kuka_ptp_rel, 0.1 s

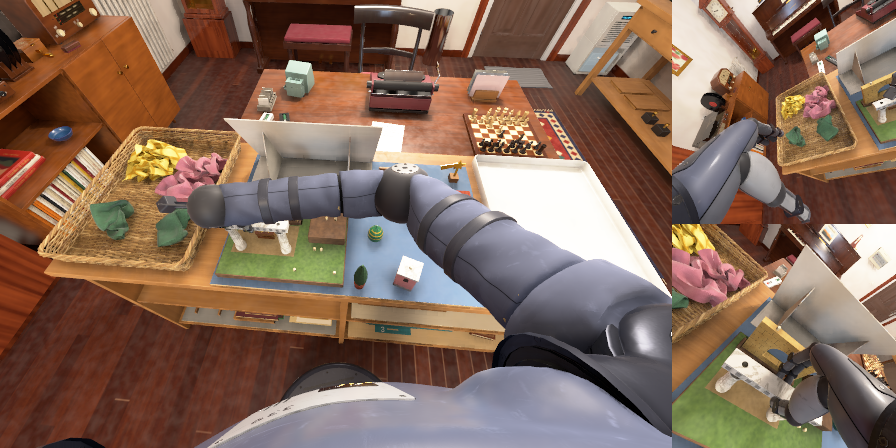R joints 67 -5 -89 78 31 -95 99, 524 114 164, -1 -2 -100, 96 -28 0, 21, tips 16 27 124, 24 63 125, 7 63 125, -10 42 56, -22 41 51. L joints 6 74 39 117 81 -102 17, 398 463 464, 0 0 -100, -100 0 0, 96, tips 15 12 123, 21 -106 124, 4 -106 125, -13 -107 122, -28 -104 102. Torso joints 826. Base. Head -11 56. Camera 120 -14 705, 55 -11 -83, -20 -98 0

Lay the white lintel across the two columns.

R: PTP_REL {A1 -0.09, A2 -0.04, A3 -0.06, A4 0.03, A5 -0.07, A6 -0.02, A7 0.09}
R: GRIP(6.1)
